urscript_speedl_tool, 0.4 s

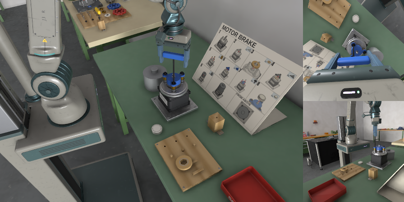R 43 468 684, 0 100 1, -91 -1 42, 84. Base. Camera 737, -6 70 72, 100 8 0

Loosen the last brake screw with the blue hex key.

speedl(in_tool([0.001, 0.002, 0.021, 0.00, 0.00, 0.34]), a=5)
rq_move(83)
set_base([0.000, 0.000, 0.000])
